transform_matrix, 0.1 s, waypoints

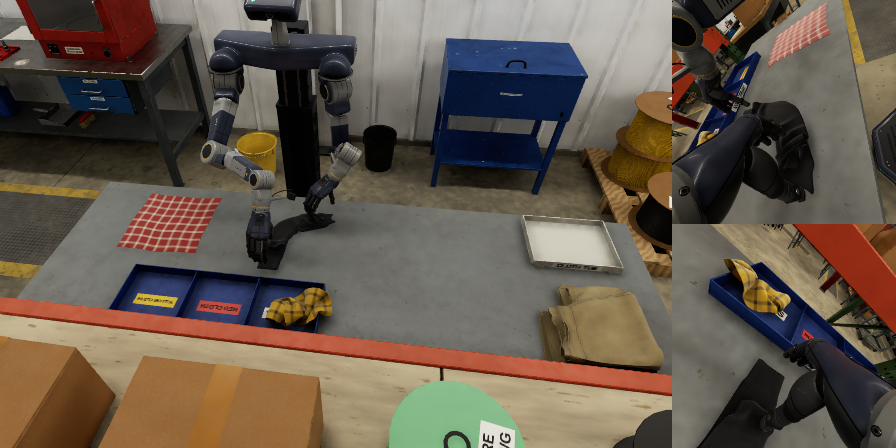R 624 51 65, 0 0 -100, 100 5 0, 96, tips 15 -9 124, 21 102 125, 4 102 125, -12 102 122, -28 101 104. L 382 194 66, 1 0 -100, -55 83 -1, 84, tips 15 2 125, 21 -97 126, 4 -98 125, -12 -95 122, -28 -97 106. Base. Camera 1600 467 1183, -70 -12 -70, -16 99 -2
right matrix: -0.050 0.999 0.001 0.624 0.999 0.050 0.000 0.051 0.000 0.001 -1.000 0.065; gripper: 0.096; thumb: 0.015 -0.009 0.124; index: 0.021 0.102 0.125; middle: 0.004 0.102 0.125; ring: -0.012 0.102 0.122; little: -0.028 0.101 0.104
left matrix: -0.835 -0.551 0.008 0.382 -0.551 0.835 -0.001 0.194 -0.006 -0.006 -1.000 0.066; gripper: 0.084; thumb: 0.015 0.002 0.125; index: 0.021 -0.097 0.126; middle: 0.004 -0.098 0.125; ring: -0.012 -0.095 0.122; little: -0.028 -0.097 0.106
base: 0.000 0.000 0.000

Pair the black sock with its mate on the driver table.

right matrix: -0.058 0.998 -0.012 0.617 0.998 0.058 -0.004 0.020 -0.003 -0.012 -1.000 0.082; gripper: 0.076; thumb: 0.015 0.002 0.124; index: 0.021 0.090 0.126; middle: 0.004 0.091 0.125; ring: -0.012 0.092 0.122; little: -0.028 0.094 0.107
left matrix: -0.835 -0.551 0.006 0.383 -0.551 0.835 -0.002 0.207 -0.004 -0.005 -1.000 0.083; gripper: 0.071; thumb: 0.015 -0.002 0.124; index: 0.021 -0.090 0.125; middle: 0.004 -0.090 0.125; ring: -0.012 -0.090 0.122; little: -0.028 -0.090 0.109
